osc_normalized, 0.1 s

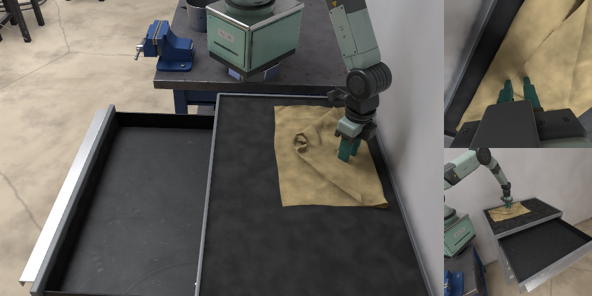R 538 -194 123, 0 0 -100, 1 -100 0, 23. Camera 885 -938 850, -55 48 -68, 67 75 0

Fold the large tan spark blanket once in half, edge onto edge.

[0.004, -0.004, 0.000, 0.000, 0.000, 0.000, 0.71]
